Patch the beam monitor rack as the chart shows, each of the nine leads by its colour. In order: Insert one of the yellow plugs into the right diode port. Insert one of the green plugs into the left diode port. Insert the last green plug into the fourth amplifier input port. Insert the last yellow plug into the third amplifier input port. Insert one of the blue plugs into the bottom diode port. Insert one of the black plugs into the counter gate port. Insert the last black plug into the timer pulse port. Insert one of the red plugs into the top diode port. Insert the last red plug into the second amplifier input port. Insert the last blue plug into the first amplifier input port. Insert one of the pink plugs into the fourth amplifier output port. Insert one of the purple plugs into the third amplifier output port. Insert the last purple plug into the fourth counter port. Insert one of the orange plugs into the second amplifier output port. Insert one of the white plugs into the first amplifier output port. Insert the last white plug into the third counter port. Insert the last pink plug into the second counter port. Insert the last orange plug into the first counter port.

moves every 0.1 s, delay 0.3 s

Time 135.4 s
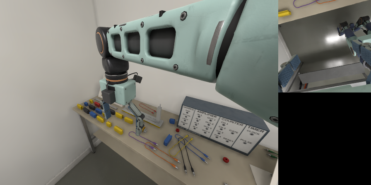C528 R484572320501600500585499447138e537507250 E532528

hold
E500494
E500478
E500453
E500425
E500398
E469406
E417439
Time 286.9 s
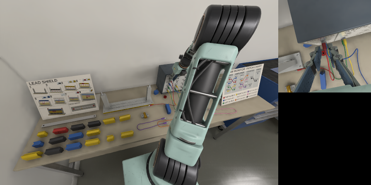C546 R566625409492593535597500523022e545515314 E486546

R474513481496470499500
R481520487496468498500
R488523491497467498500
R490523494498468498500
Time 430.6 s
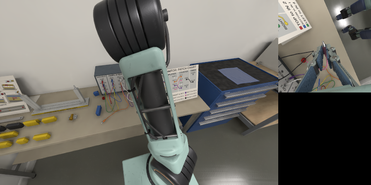C546 R514619369506599490514490401010e499510298 E486546

R455488509501470502500
R463494510503470500500
R474504515506471499500
R483513520509471499500
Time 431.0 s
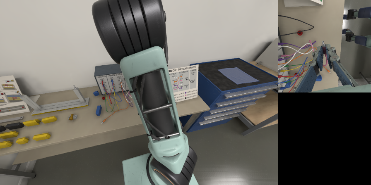C546 R495612373504600491552490415010e498510297 E486546

R490520525510471498500
R494522526511471498500
R495523528512472499500
R496524529513472499500
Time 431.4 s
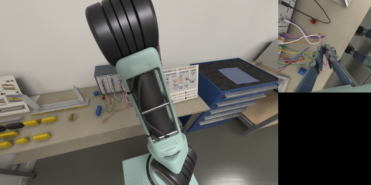C546 R485615380508600503583495445010e495511298 E486546

R497525531513472499500
R497526533513472500500
R496526538512474501500
R496525540510477502500
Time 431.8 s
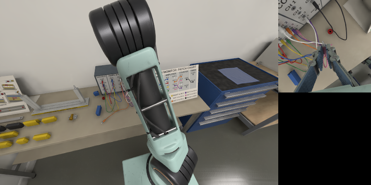C546 R482626392505598522599498484010e494513301 E486546

R495519535506486502500
R496512527503494501500
R498505514
R500502505501500501500
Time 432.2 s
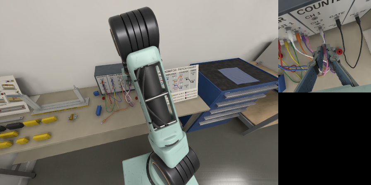C546 R480637407493594535598499521010e498517312 E486546

hold
hold
R499499505
R498499509499500499500
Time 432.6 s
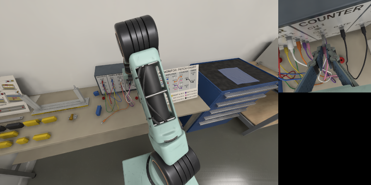C546 R478639413491593536597500523010e499521318 E486546

R498499511
R497499511
R498499510
R499500509
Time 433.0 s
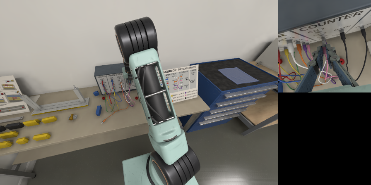C546 R478639416492593535597500523010e498523320 E486546

R498500509
R498499510
R498500512
R498502512
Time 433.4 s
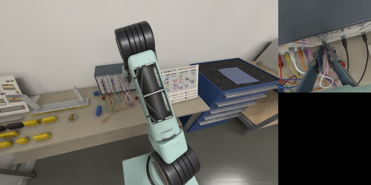C546 R477639420492593535597500523010e497525323 E486546

R498499511
R498496508
R498498509
R498500509502500501500e496504502
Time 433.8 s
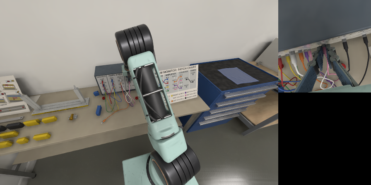C546 R476639422492594534597500523010e497527324 E486546

R499500507e497501500
R499499504e500498497
R500499500e501496496
R501500497e501496496
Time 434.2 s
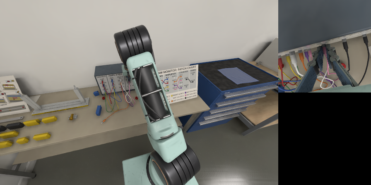C546 R476639422492594533597500523010e496527325 E486546

Re501497497
R501499497
hold
hold
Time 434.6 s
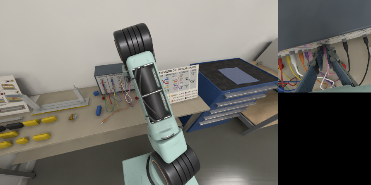C546 R477639421491593536597500523010e496526322 E486546

R501499497499500500514
hold
hold
hold
hold
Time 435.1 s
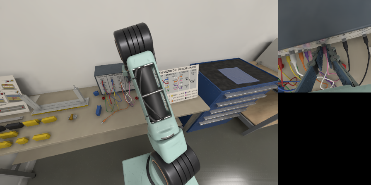C546 R477638420491593535597501523021e497526322 E486546

hold
R501493496500500500503
R502486491
R503481480500499500500
R504481469500496499500
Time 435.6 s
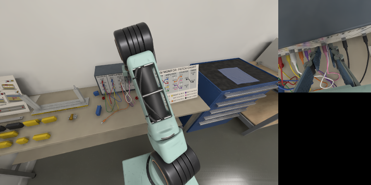C546 R477638420491593535597500523025e497526322 E486546

R501480459500487499500
R496481455499479500500
R491487458499473500500
R486493463499470499500
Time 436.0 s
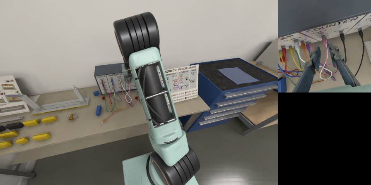C546 R478631412491593535597500526028e499518314 E486546

R483499465499469499500
R482502467499469500500
R482505471499470500500
R481508474499471500500
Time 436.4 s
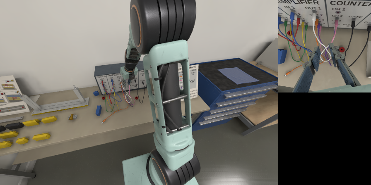C546 R474625392478593528577499564028e512508303 E486546

R480510476500471500500
R480511477500470500500
R479511479500470500500
R479510479500470500500
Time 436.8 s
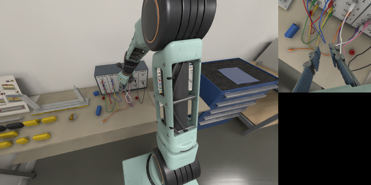C546 R467627381469594517547500588028e515508303 E486546

R478510479500469501500
R478510479500470501500
R478512480499471500500
R477512480499470500500
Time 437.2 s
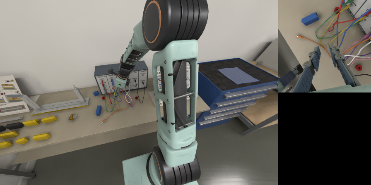C546 R457632370465594500497499600028e515512310 E486546

R477514480500470501500
R477515480500470501500
R477516481499472501500
R478519483499473501500
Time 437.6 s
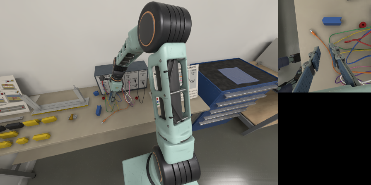C546 R449636362468593485459500591028e513516316 E486546

R484521488500481501500e483517514
R491520493500489500500
R496512497
R499504500
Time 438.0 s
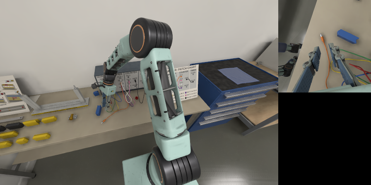C546 R438645353477593470422500562028e505526326 E486546

R501500500501500501500
hold
R500500500500500500500
hold
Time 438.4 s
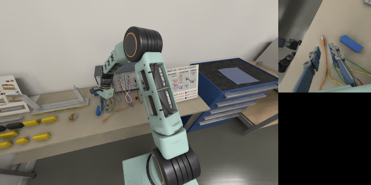C546 R437649352479593469418500557028e503528328 E486546

hold
R498507495500503500500
R496515490500505500500
R494528486500506500500
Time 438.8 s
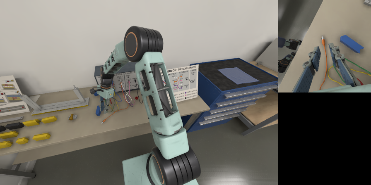C546 R437649352479593469418500557028e503528328 E486546

R494538486500506500500
R496538489500504500500
R497532493
R498521497
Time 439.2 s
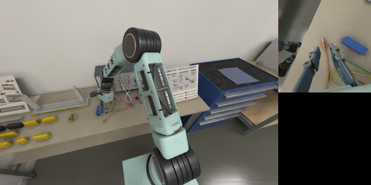C546 R435658347477593471422500563028e500531330 E486546

R499512499
R499505500
hold
hold
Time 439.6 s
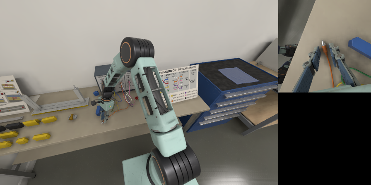C546 R434670344476593471424500565028e498537333 E486546

R500502500500501500472
hold
hold
hold
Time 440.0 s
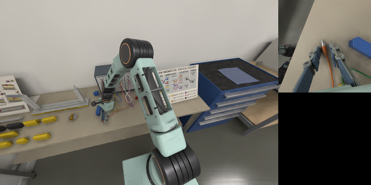C546 R433671344476593471424500565028e497537334 E486546

hold
hold
hold
hold
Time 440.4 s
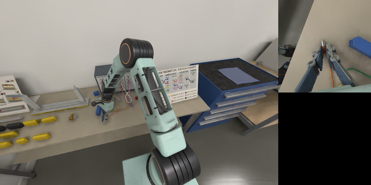C546 R434671344476593471424500565011e498537334 E486546

R499492500
R500482500
R501467500
R501455500
R506446504499504501500
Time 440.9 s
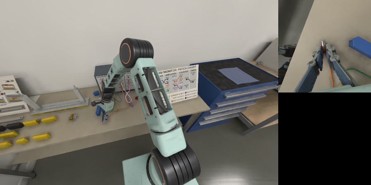C546 R434669344476593471424500565011e499535332 E486546

R513443509498510501500e521468473
R524445517496518503500e527469472
R531451523495524504500e532473474
R536456527495528504500
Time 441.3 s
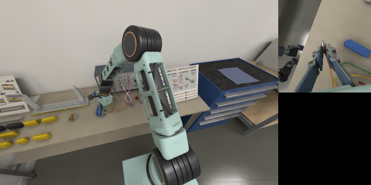C546 R435652345474593473426499567010e504526325 E486546

R538458529495530504500
R537463530495531505500
R535470532495531504500
R531483534497531502500
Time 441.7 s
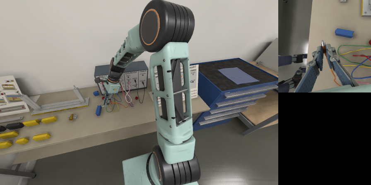C546 R447630354461590479453500588010e516513313 E486546

R526496536499532500500
R521505535500531498500
R520509535500532496500
R517510531500532496500
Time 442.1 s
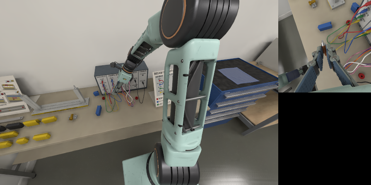C546 R463617370450586497503505600010e524507303 E486546

R516509528500532496500
R515508526500531496500
R513507526499531496500
R512507526499532496500
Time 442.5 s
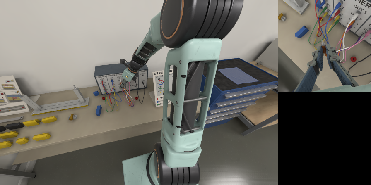C546 R470620383456588517544505590011e523507303 E486546

R512507526498532496500
R511508531498531497500
R509510535498528498500
R503511533499518498500
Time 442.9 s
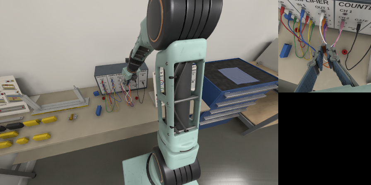C546 R476624394473591532580502560011e515508303 E486546

R498509526499508499500
R498505515500503500500
hold
R500500500
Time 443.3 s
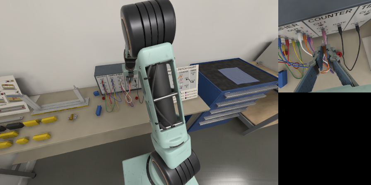C546 R479628410491593536597500524010e502516313 E486546

hold
R500500501
R499500504
R497499509
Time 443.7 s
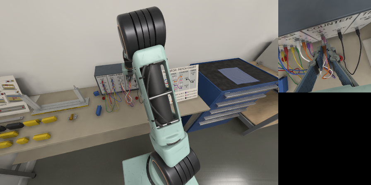C546 R479629413491593537597500523010e501517314 E486546

R497500511
R497500511e494507507
R498499509
R498499509
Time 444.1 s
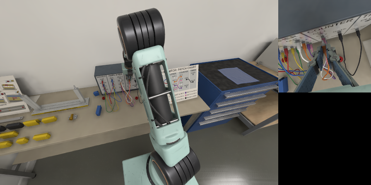C546 R478629415491593536597500523010e500519316 E486546

R498499509
R498499511
R498501512
R498502512
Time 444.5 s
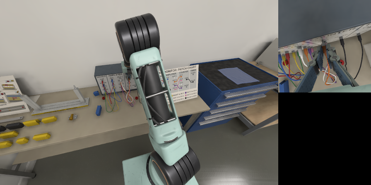C546 R477629418491593536597500523010e499521318 E486546

R498500511
R498496509502500500500
R498498510
R498500510
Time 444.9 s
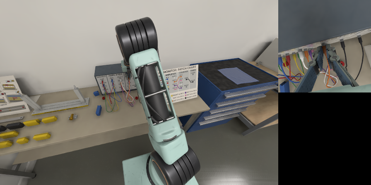C546 R476629421491593535597500523010e498523320 E486546

R499500508
R499499505
R500499501
R501500498
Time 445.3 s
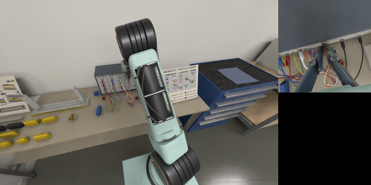C546 R476629421492594534597500523010e498523321 E486546

R501499498501500500500
R501499498
hold
hold
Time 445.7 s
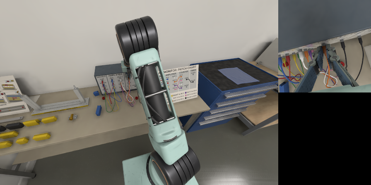C546 R477629420491593537597500523010e499521318 E486546

R501499498499500500514
hold
hold
hold
hold
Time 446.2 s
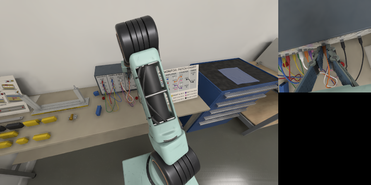C546 R477629420491593536597500523014e499522319 E486546

hold
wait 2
R501493496500500500540
R502486490500500500540
R504480478500500500540
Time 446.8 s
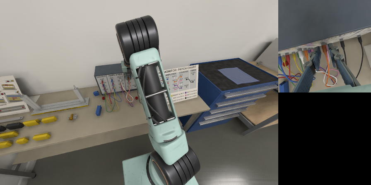C546 R477629420491593536597500523025e499522319 E486546

R505478468499500500540
R501471459496500499540
R494465455491500498540
R486462457488500497540
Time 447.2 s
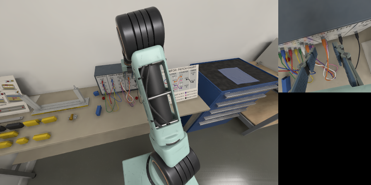C546 R478622413491593536597500523054e501517313 E486546

R483462463487500497540
R486470471491500498534
R491480478
R496491488
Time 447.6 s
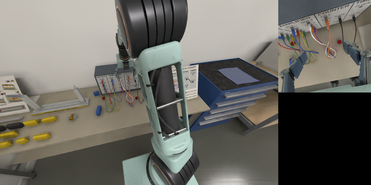C546 R474605393494597523597500523118e504508298 E486546

hold
hold
R500500500
hold
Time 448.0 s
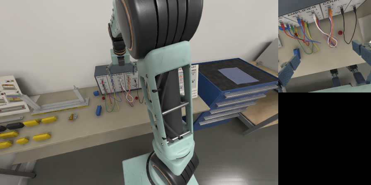C546 R472599387495598520597500523138e506506294 E486546

hold
hold
hold
hold
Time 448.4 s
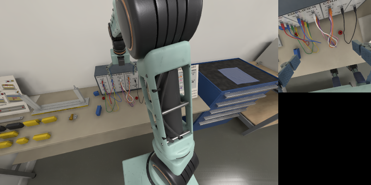C546 R472600387495598519597500523138e506506294 E486546

hold
hold
hold
hold
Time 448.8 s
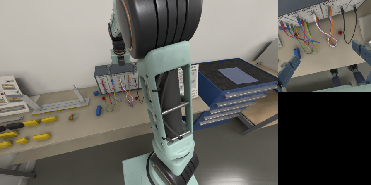C546 R472600387495598519597500523138e506506294 E486546

hold
hold
hold
hold
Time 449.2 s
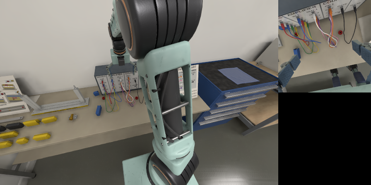C546 R472600387495598519597500523138e506506294 E486546

done
